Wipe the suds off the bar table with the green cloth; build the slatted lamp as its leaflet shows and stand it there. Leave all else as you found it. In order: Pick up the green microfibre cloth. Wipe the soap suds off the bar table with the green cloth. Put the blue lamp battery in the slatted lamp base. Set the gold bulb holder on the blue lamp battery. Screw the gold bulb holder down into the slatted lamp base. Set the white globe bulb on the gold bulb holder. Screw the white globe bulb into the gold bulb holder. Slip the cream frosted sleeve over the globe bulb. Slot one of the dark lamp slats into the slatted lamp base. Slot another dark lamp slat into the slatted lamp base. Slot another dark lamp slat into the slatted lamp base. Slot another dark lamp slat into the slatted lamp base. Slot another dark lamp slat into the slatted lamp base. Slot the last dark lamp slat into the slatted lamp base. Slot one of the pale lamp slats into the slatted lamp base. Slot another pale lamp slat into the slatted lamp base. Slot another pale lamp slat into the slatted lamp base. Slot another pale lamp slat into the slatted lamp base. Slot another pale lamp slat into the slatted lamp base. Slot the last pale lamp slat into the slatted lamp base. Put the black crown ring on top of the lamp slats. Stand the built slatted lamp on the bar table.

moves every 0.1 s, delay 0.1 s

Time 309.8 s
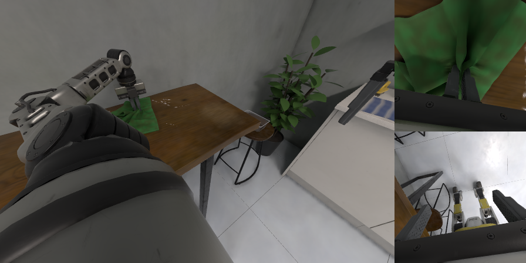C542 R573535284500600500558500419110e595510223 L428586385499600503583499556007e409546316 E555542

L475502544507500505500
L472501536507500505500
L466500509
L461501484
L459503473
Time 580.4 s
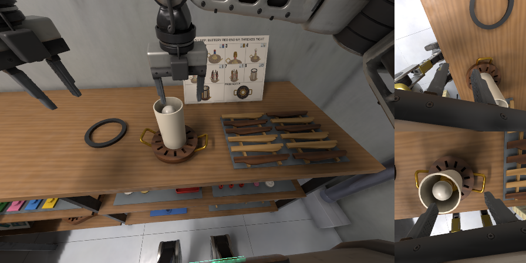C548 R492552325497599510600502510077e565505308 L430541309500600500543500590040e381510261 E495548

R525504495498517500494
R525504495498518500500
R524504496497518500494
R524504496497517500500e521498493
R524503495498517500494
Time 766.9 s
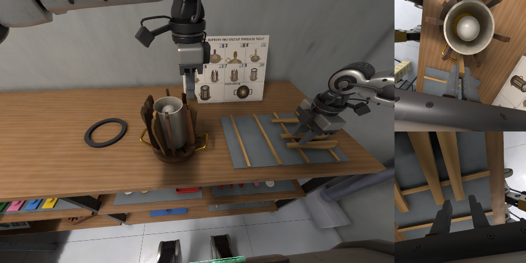C548 R588591324500600500508500400031e625528263 L495551330500600500487500599007e432501295 E495548

L497502500
L497502500
hold
hold
hold
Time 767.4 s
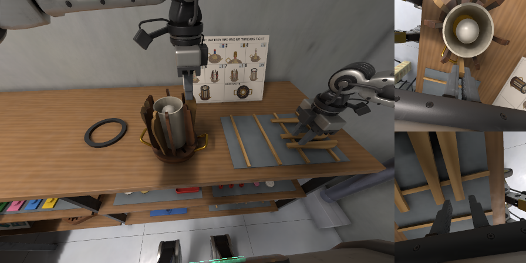C548 R588591324500600500508500400031e625528263 L494552330500600500487500599007e431501295 E495548

hold
L500500500
L500502500
L500503501
L500504501
L500504500
L500505499
L500505500
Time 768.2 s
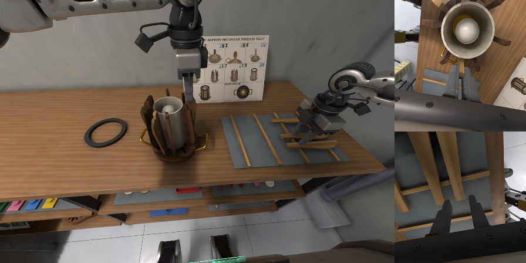C548 R588591324500600500508500400031e625528263 L494554330500600500487500599007e431502295 E495548

L500504500
L500504500
L499505500
L499505500
L499505500
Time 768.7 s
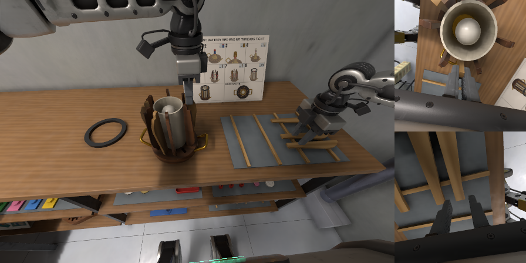C548 R588591324500600500508500400031e625528263 L494557330500600500487500599007e430503296 E495548

L500505499
L500505500
L500505500
L500505500
L500500500
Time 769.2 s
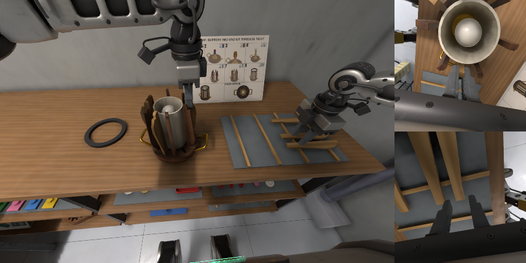C548 R588591324500600500508500400031e625528263 L494559330500600500487500599007e430505296 E495548

hold
hold
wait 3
L500500500500500500515
L500500500500500500507
hold
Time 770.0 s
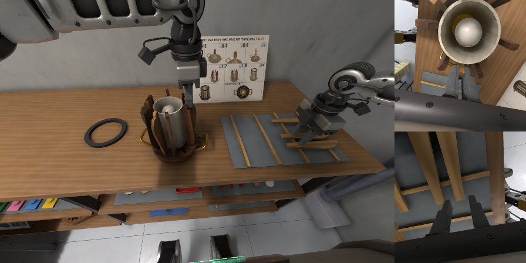C548 R588591324500600500508500400031e625528263 L494559330500600500487500599021e430505296 E495548

hold
hold
hold
R500501500 L500499500
R500504500 L500495500
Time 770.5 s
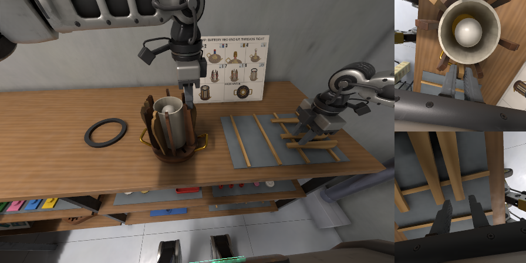C548 R588591324500600500508500400031e625528263 L494559330500600500487500599014e430505296 E495548

R500508501 L500489500
R499513502 L500482500
R499516502 L500477500
R500518501 L500475500
R500517500 L500477499
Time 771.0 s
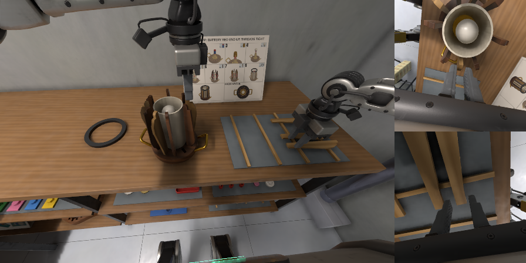C548 R588597325500600500508500400031e625528264 L494551330500600500487500599014e430501295 E495548

R500514500 L500485499
R500510500
R500505500
hold
hold
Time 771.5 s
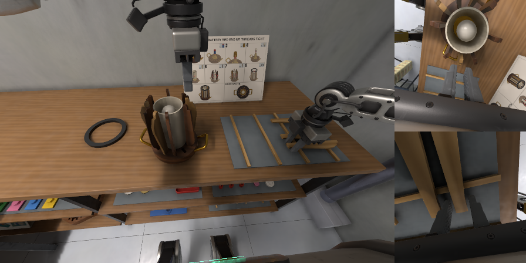C548 R588602325500600500508500400031e625530266 L493545330500600500487500599014e431499294 E495548

R500500500500500501469
hold
R500500500
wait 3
R500489500 L500498500499497500522
R499479501 L500496500498493500500
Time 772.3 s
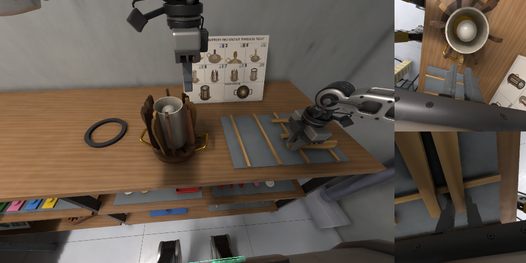C548 R588602325500600500508500400020e625530265 L493545330500600500487500599014e431499294 E495548

R495476500498504499500 L501493499496488500500
R491478499495509499500 L501491499495485499500
R488484500493514498500 L501491499494484498500
R485490500492516498500 L501492498494483498500
R484492500492517498500 L503494495494483497500
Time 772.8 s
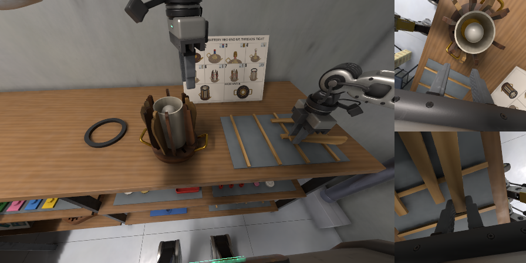C548 R584591325501600492492492401020e622528271 L494541329503600491462509592036e433498294 E495548

R484491500492517498500 L504495492495483497500
R484491500492517498500e490493517 L504495492495483497500
R483491500492517499500 L504495492495484496500
R483491500492517499500 L505496492495484496500
R483491500492516498500 L505496492495483496500
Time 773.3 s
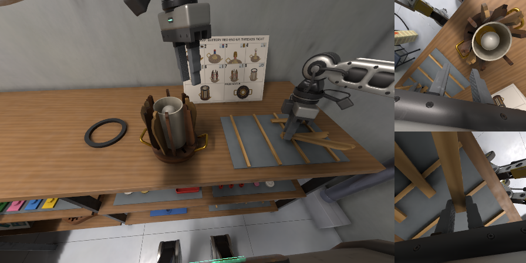C548 R575586324499597477460478411020e617525280 L496539325514598484436521574036e430498293 E495548

R484492500492516498500 L505495492496483495500
R483492501492517499500 L504495492496484495500
R483492501491517499500 L504495492496484495500
R483492501491517498500 L505495493497484495500e487496493
R483492501492517498500 L505495493497483494500
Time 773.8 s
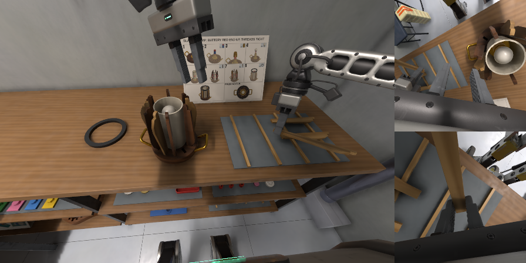C548 R566582325493593464436468430020e612525286 L498537321526595483420531552036e425497292 E495548

R483491501492516498500 L504496494497483494500
R485493501492517499500 L504495494498484494500
R488496500492517499500 L505495494498484494500
R491498500492517498500e496498504 L505495494498483494500
R492498500492517498500 L505496495499483494500
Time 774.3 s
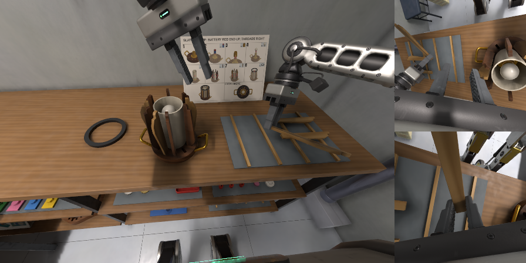C548 R558578325482586453416462462020e607524291 L501533317542590490412543520036e415495287 E495548

R492498500492517499500 L506498497500484493500
R493499500492516499500 L508500499499484493500
R493499501492516498500 L509501501500484494500
R492499500492517498500 L510502502501484494500
R492498500492517498500 L510502503501483494500
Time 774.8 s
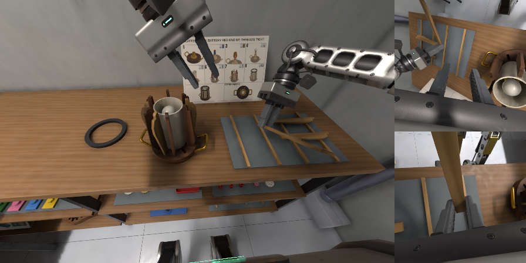C548 R554578325470580449408461493020e607525292 L505533316553585503415553495036e411494284 E495548

R493498501492517499500 L509502503501484494500
R493499501492517499500 L508501503501487495500
R493499501491517499500 L506500502501490496500
R493498501491517498500
R493498501492517498500
